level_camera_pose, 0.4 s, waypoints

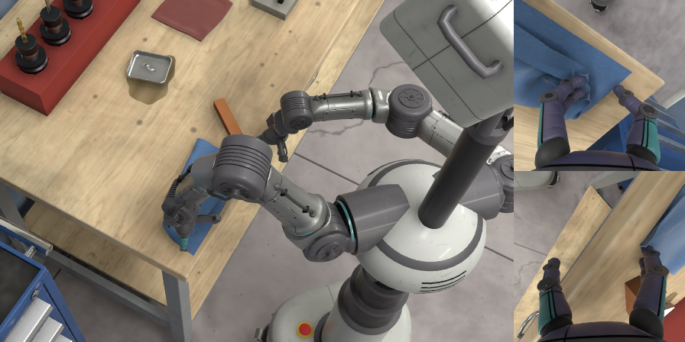R 86 1441 804, -36 93 -6, -89 -36 -27, 83, tips 0 -50 96, 8 49 97, -8 49 97. L -67 1418 595, 0 100 0, -3 0 -100, 31, tips 0 21 96, 8 -21 97, -8 -21 96. Camera 2334, 5 88 47, 100 -5 0
R522860451464593494411464473083t500500500i500500500m500500500 L483855399500600500497500400031t500500500i500500500m500500500

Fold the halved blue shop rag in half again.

R522860451464593495411464473083i500496501 L482849393500600500499500400030t500501500i500501500
